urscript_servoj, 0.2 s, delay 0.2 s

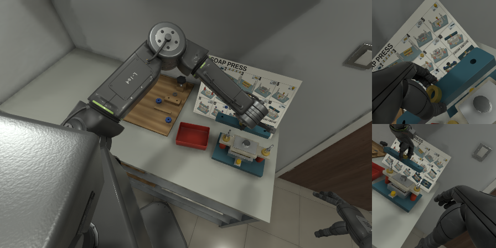R joints 63 55 -49 98 95 -67 -4, 543 -188 250, -10 26 -96, 72 68 12, 81, tips 13 -10 103, 18 89 104, 3 90 105, -11 90 102, -24 88 86. L joints 113 26 -125 97 72 -74 111, 584 156 193, -1 -1 -100, -79 -61 1, 30, tips 13 -19 104, 20 -61 105, 4 -61 105, -8 -35 47, -18 -35 43. Torso joints 791. Base. Camera 187 -57 753, 29 47 -83, 88 -47 4
servoj([1.0918, 0.9559, -0.8595, 1.7179, 1.6613, -1.1715, -0.0749]) # right
rq_move(0) # right
set_thumb([0.013, -0.010, 0.103]) # right
set_index([0.018, 0.089, 0.104]) # right
set_middle([0.003, 0.090, 0.105]) # right
set_ring([-0.011, 0.090, 0.102]) # right
set_little([-0.024, 0.088, 0.086]) # right
servoj([1.9798, 0.4620, -2.1843, 1.7007, 1.2564, -1.2963, 1.9437]) # left
rq_move(161) # left
set_thumb([0.013, -0.019, 0.104]) # left
set_index([0.020, -0.061, 0.105]) # left
set_middle([0.004, -0.061, 0.105]) # left
set_ring([-0.008, -0.035, 0.047]) # left
set_little([-0.018, -0.035, 0.043]) # left
set_torso([0.791])
set_base([0.000, 0.000, 0.0000])

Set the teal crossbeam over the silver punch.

servoj([1.0911, 0.9578, -0.8589, 1.7221, 1.6613, -1.1704, -0.0724]) # right
servoj([2.0121, 0.2558, -2.2239, 1.5779, 1.3990, -1.2810, 2.0145]) # left
rq_move(208) # left
set_thumb([0.017, -0.056, 0.087]) # left
set_index([0.017, -0.039, 0.098]) # left
set_middle([0.004, -0.041, 0.097]) # left
set_ring([-0.008, -0.035, 0.048]) # left
set_base([0.000, 0.000, 0.0001])
